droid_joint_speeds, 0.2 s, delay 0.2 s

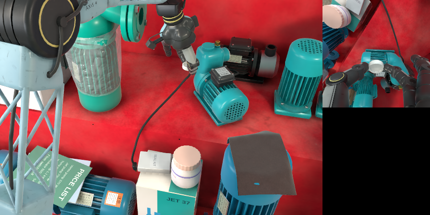R joints 0 23 -14 88 -6 55 -45, 781 -192 267, 20 -24 -95, 82 58 3, 35, tips 0 -30 176, 30 95 176, 0 28 178, -30 95 176. Torso joints 248. Camera -143 -318 906, 73 17 -67, 23 -97 0

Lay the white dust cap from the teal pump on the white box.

[0.19, -0.24, 0.19, 0.35, 0.18, -0.13, -0.80, 0.87, 0.000, 0.000, 0.000, 0.000, 0.000, 0.000, 0.000, 0.000, 0.000, 0.000, 0.000, 0.000, 0.000]
